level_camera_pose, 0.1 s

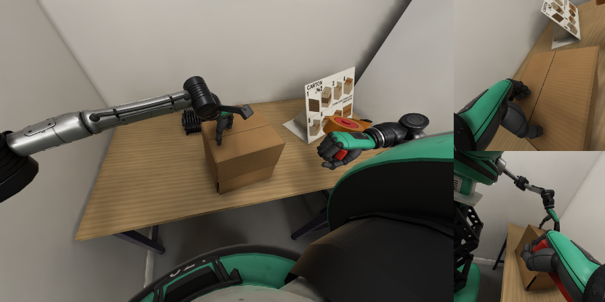R 287 377 265, -48 86 -19, -88 -47 13, 0, tips 35 63 103, 20 37 75, 6 35 74, -10 34 70, -23 38 54. L -6 371 395, 0 100 1, -34 1 -94, 75, tips 15 -2 124, 21 -92 125, 4 -91 125, -13 -93 122, -28 -94 107. Base. Camera 1408, 1 76 64, 100 -1 0
R572594316452586481412453513000t500500500i500500500m500500500r500500500l500500500 L499593349500600501466501406075t500500500i500500500m500500500r500500500l500500500 B500500500

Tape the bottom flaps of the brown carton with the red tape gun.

R568582323442581489419445522000t497506496i500506479m498507480r500507477l501500500 L498595349500600500466500406075t499498500m500496501r500500499
